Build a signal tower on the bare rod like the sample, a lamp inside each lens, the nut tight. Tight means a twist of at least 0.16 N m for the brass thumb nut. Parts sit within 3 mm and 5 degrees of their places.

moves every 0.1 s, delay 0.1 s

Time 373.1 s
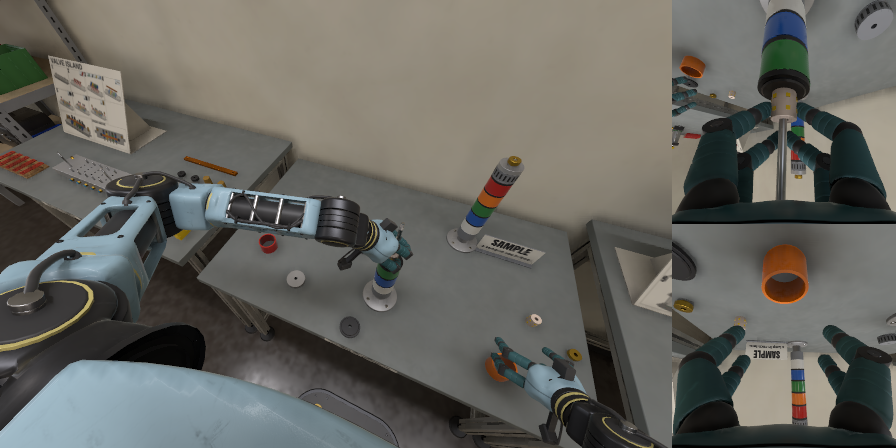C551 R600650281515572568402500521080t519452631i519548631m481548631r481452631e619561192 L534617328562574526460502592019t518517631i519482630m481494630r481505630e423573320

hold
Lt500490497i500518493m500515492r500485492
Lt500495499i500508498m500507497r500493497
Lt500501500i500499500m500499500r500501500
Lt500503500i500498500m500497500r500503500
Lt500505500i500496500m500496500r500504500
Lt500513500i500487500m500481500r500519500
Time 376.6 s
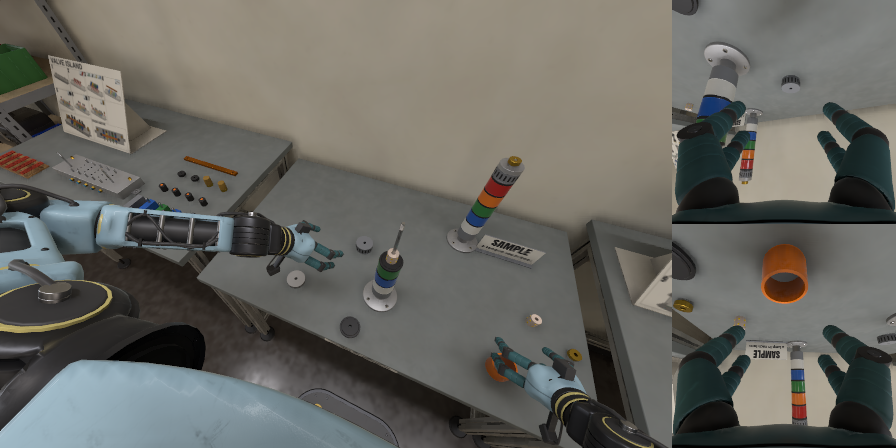C551 R600650281515572568402500521080t519452631i519548631m481548631r481452631e620561192 L488632342554573542437501578080t518548631i519452631m481452631r481548631e391560299

L462514526501490500500
L463514526501490500500
L462514526501490500500
L462514526501490500500
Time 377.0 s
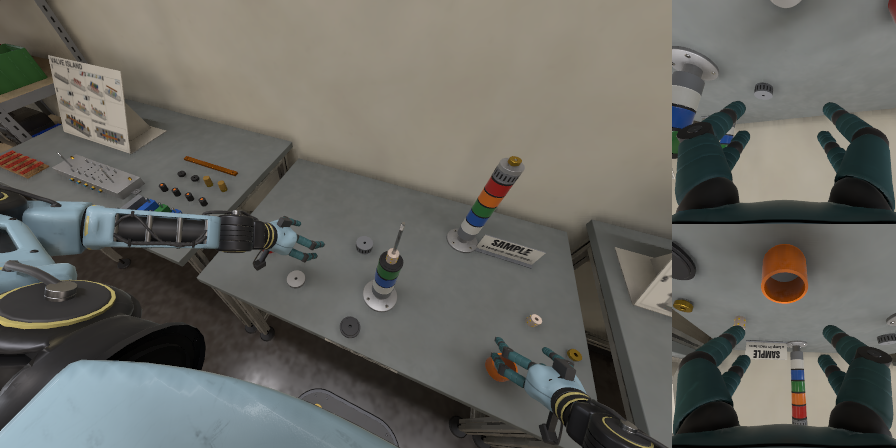C551 R600650281515572568402500521080t519452631i519548631m481548631r481452631e620561192 L477636350549573548430501571080t518548631i519452631m481452631r481548631e389558296

L461515526501490500500
L461514526501491500500
L461514525500491500500
L462513525501490501500
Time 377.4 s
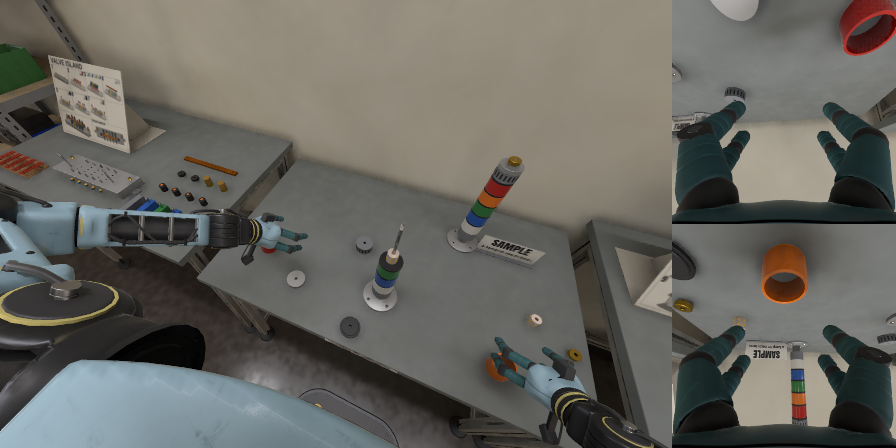C551 R600650281515572568402500521080t519452631i519548631m481548631r481452631e620561192 L463642360544572554422501563080t518548631i519452631m481452631r481548631e388557294

L462514525501490501500
L463514525501490500500
L467513522501491500500
L473510519500493500500
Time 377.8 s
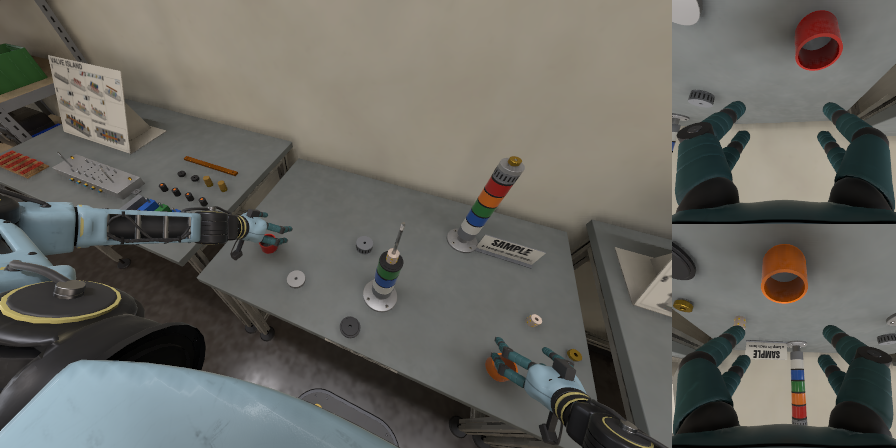C551 R600650281515572568402500521080t519452631i519548631m481548631r481452631e620561192 L452646368538572558416500555080t518548631i519452631m481452631r481548631e388557294

L481507513500495500500
L487505508
L493502504501498500500
hold
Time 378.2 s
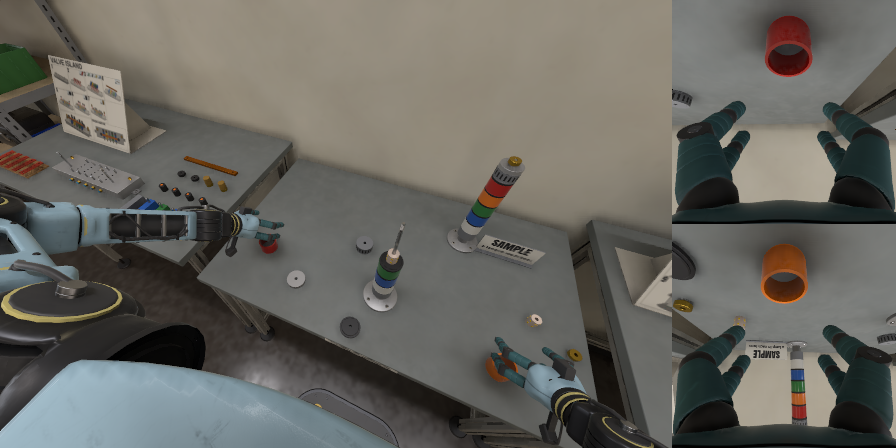C551 R600650281515572568402500521080t519452631i519548631m481548631r481452631e620561192 L445649372535572560414500550080t518548631i519452631m481452631r481548631e389559295

hold
hold
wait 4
L501500498
hold
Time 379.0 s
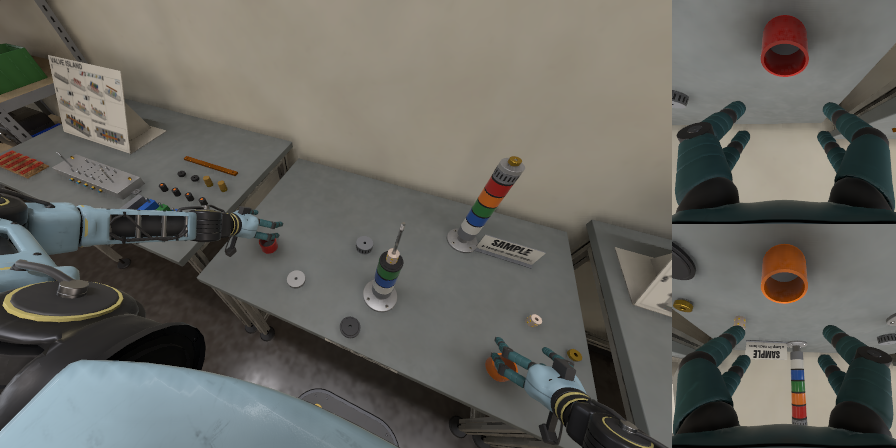C551 R600650281515572568402500521080t519452631i519548631m481548631r481452631e620561192 L445649373534572561413500549080t518548631i519452631m481452631r481548631e389559295

hold
L500499499
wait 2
R500501499
R499504499
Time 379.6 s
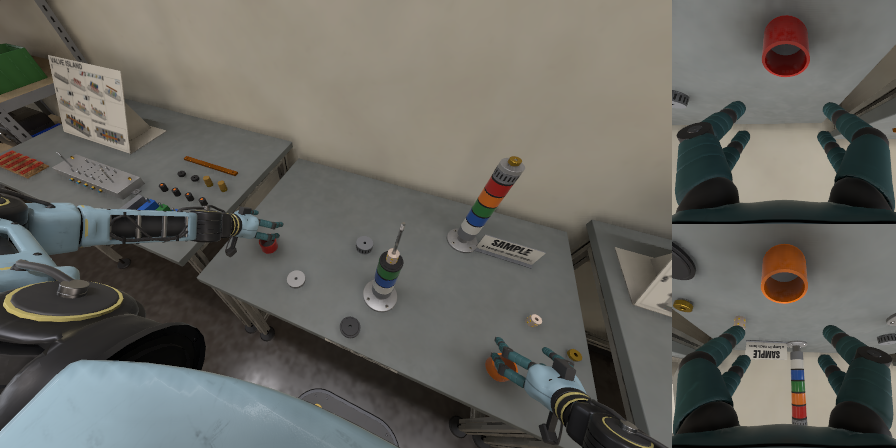C551 R600650281515572568402500521080t519452631i519548631m481548631r481452631e620561192 L445649373534572561413500549080t518548631i519452631m481452631r481548631e389559295

R499508499
R500512499
R500515499
R500518499
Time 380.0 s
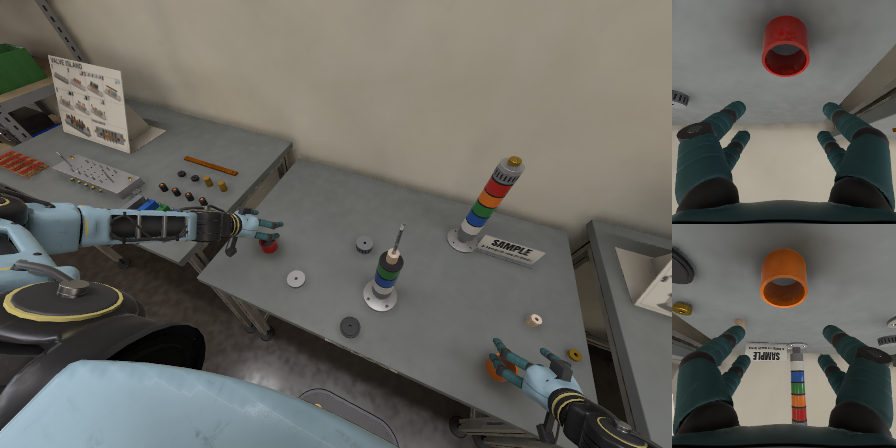C551 R600652281515572568402500522080t519452631i519548631m481548631r481452631e620563192 L445649373534572561413500549080t518548631i519452631m481452631r481548631e389559295

R500520499
R500521499
R500520499
R500520498
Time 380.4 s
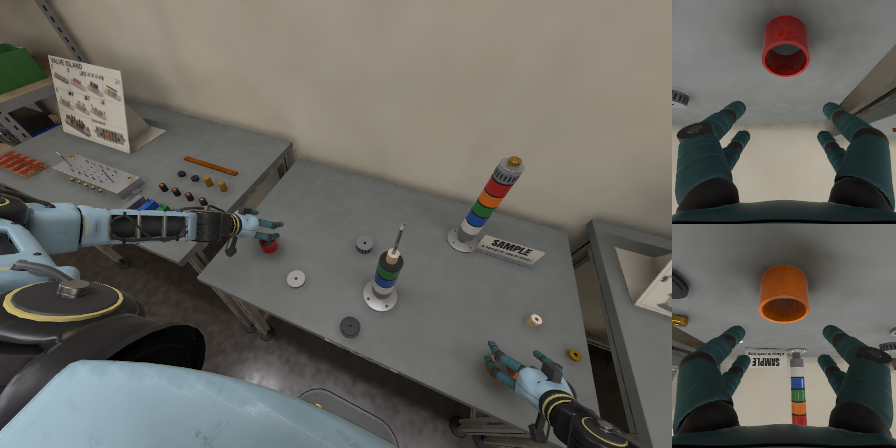C551 R600658281515572568402500521080t519452631i519548631m481548631r481452631e619567195 L445649373534572561413500549080t518548631i519452631m481452631r481548631e389559295

R500518498
R500516499
R499512499
R499509499
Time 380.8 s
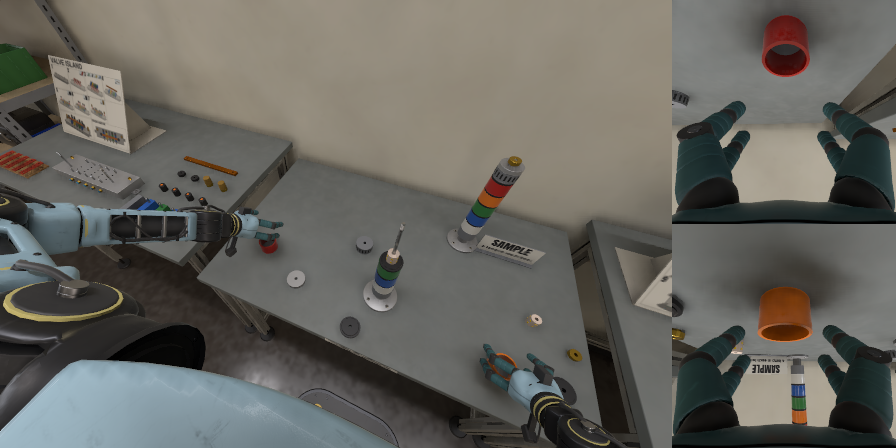C551 R600665281515572568402500521080t519452631i519548631m481548631r481452631e619571197 L445649373534572561413500549080t518548631i519452631m481452631r481548631e389559295

hold
hold
hold
hold
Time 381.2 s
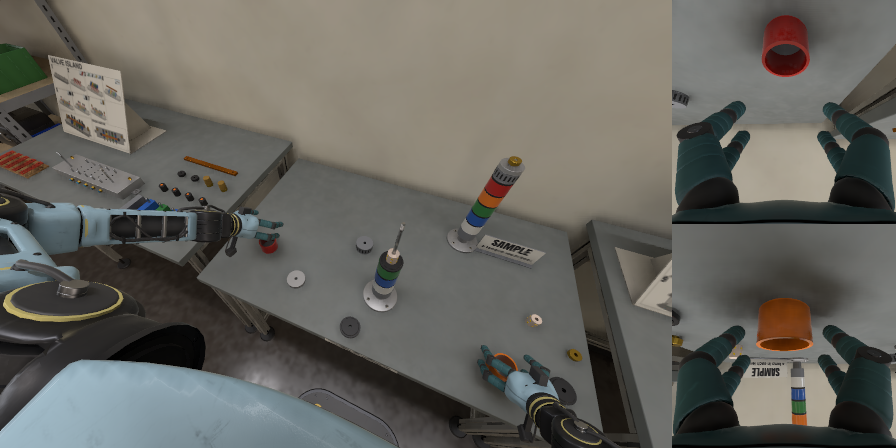C551 R600667281515572568402500521080t519452631i519548631m481548631r481452631e618572197 L445649373534572561413500549080t518548631i519452631m481452631r481548631e389559295

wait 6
R500499500
R500499501
hold
hold
hold
hold
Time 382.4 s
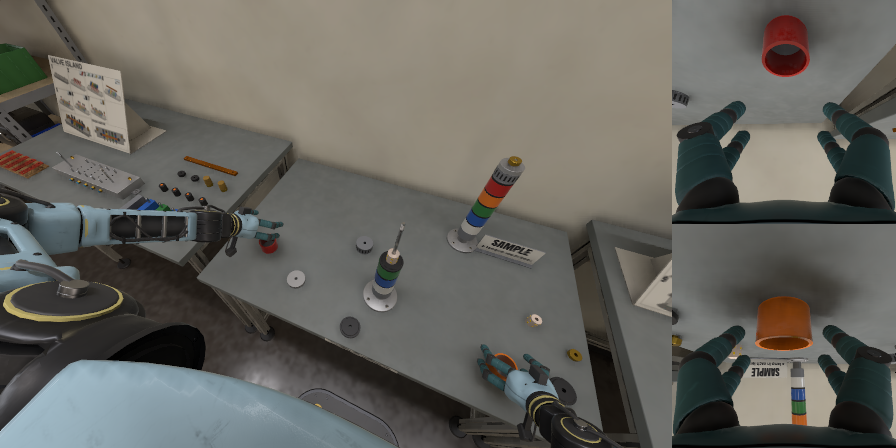C551 R600667281515572568402500521080t519452631i519548631m481548631r481452631e618572198 L445649373534572561413500549080t518548631i519452631m481452631r481548631e389559295

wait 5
Rt500505500i500495500m500495500r500504500
hold
Rt500505500m500495500r500504500
Rt500505500i500495500m500495500r500504500
Rt500505500i500495500m500495500r500504500
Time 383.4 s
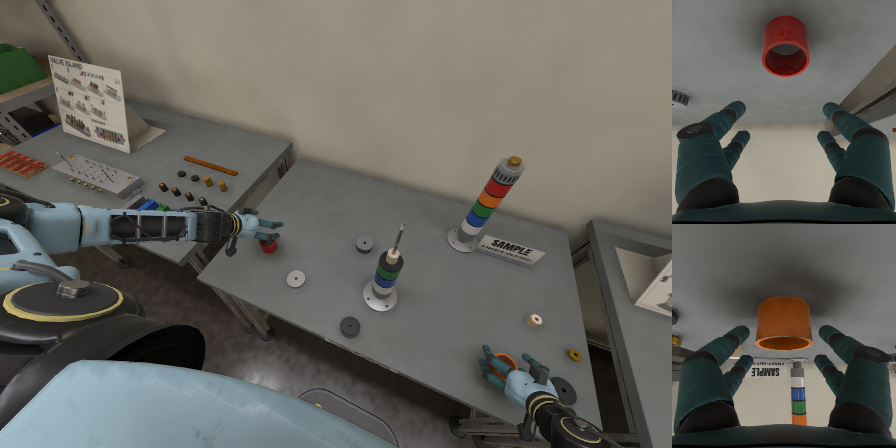C551 R600667281515572568402500521070t519457631i519544631m481543631r481456631e618572198 L445649373534572561413500549080t518548631i519452631m481452631r481548631e389559295

Rt500505500i500495500m500495500r500504500
Rt500505500i500495500m500495500r500504500
Rt500505500i500495500m500495500r500505500
Rt500505500i500495500m500495500r500505500
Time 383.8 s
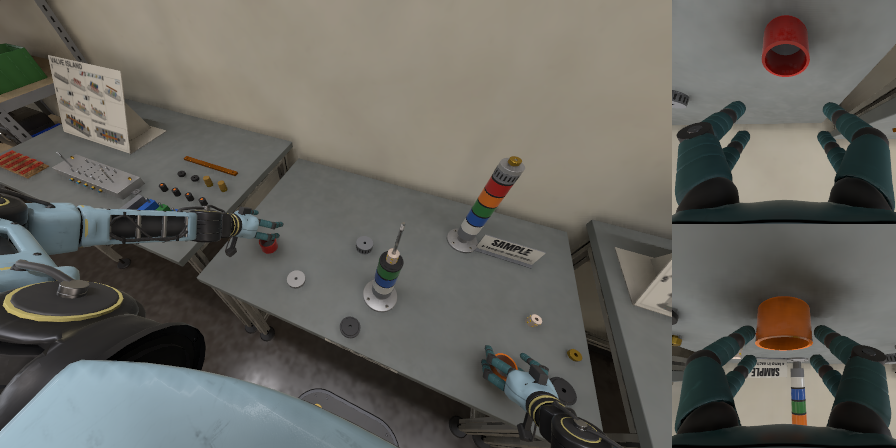C551 R600667281515572568402500521057t519464631i519538631m481537631r481461631e618572198 L445649373534572561413500549080t518548631i519452631m481452631r481548631e389559295

Rt500505500i500495500m500495500r500505500
Rt500505500i500495500m500495500r500505500
Rt500499500i500500499m500495500r500505500
Rt500499500m500495500r500505500
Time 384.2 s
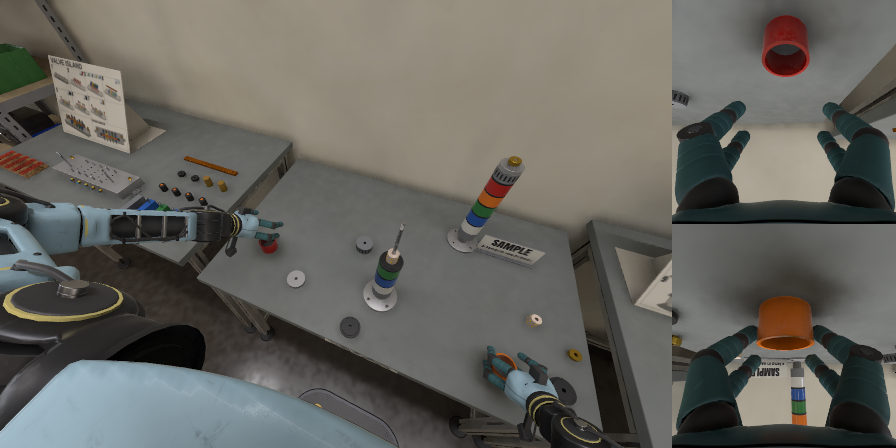C551 R600667281515572568402500521052t519467631i519536631m481532631r481466631e618572198 L445649373534572561413500549080t518548631i519452631m481452631r481548631e389559295

Rm500495500r500505500
Rm500495500r500505500
Ri500500501m500495500r500505500
Rm500494500r500506500
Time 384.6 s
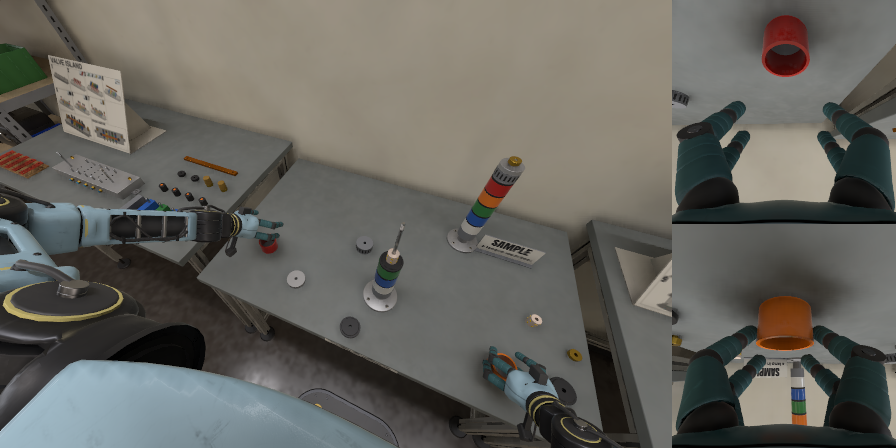C551 R600667281515572568402500521054t519466631i519536630m481527631r481471631e618572198 L445649373534572561413500549080t518548631i519452631m481452631r481548631e389559295

Rm500494500r500506500
Rm500494500r500506500
Rm500494500r500506500
Rm500494500r500506500
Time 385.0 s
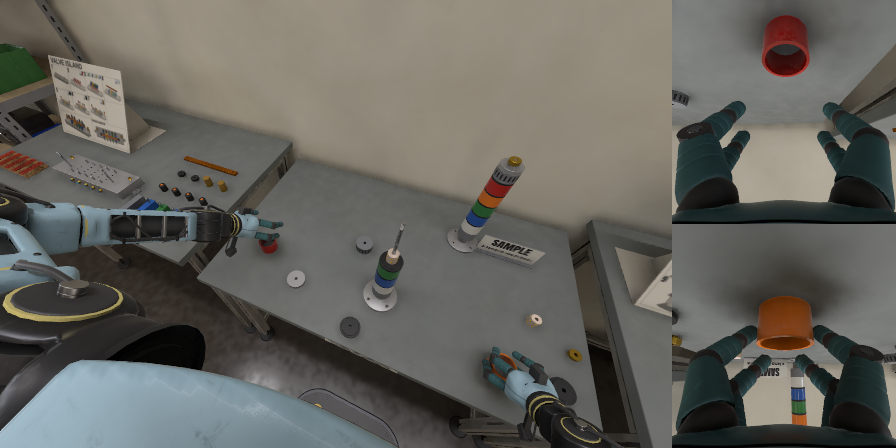C551 R600667281515572568402500521054t519466631i519537631m481519631r481479631e618572198 L445649373534572561413500549080t518548631i519452631m481452631r481548631e389559295

Rm500494500r500506500
Rm500494500r500506500
Rm500494500r500506500
Rm500494500r500506500
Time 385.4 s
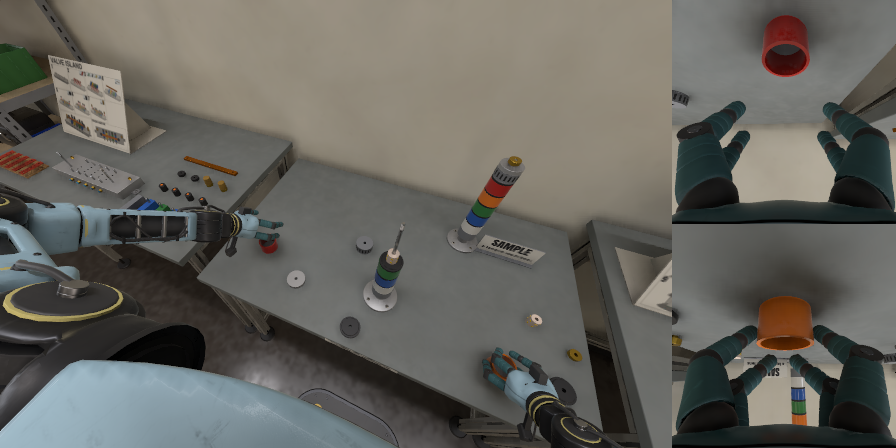C551 R600667281515572568402500521054t519466631i519537631m481512631r481486631e618572198 L445649373534572561413500549080t518548631i519452631m481452631r481548631e389559295

Rm500494500r500506500
Rm500494500r500506500
Rm500495500r500506500
Rt500502500i500498500m500498499r500503499
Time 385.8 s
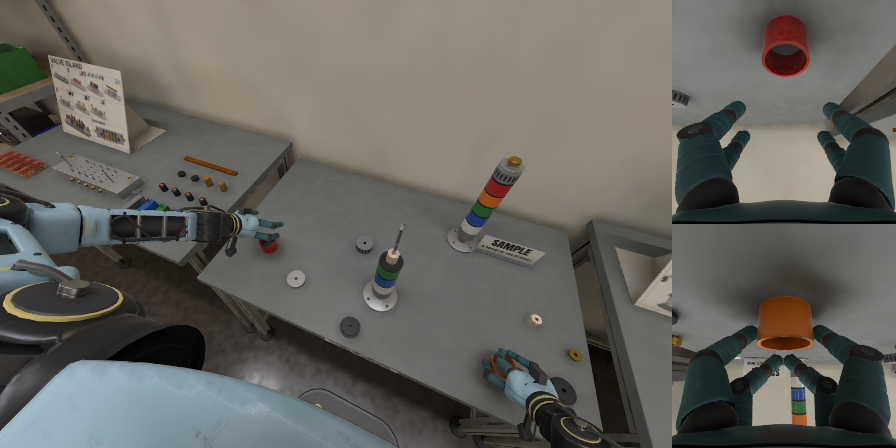C551 R600667281515572568402500521054t519466631i519537631m481506631r481491632e618572198 L445649373534572561413500549080t518548631i519452631m481452631r481548631e389559295

Rt500508498i500489498m500491495r500509495
Rt500513497i500481496m500484491r500516491
Rt500514497i500478495m500481489r500519489
Rm500482490r500518490
Rt500513497i500478495m500482490
